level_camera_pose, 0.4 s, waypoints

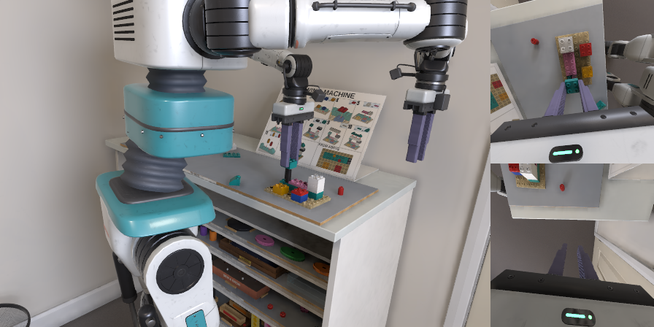R 437 239 872, -1 100 0, 77 0 64, 26. L 139 300 981, 0 100 0, -71 1 -71, 30. Base. Camera 395, 1 30 95, 100 -5 0
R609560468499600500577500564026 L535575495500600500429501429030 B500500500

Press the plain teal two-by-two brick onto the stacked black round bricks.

L535576495500600500429501429000
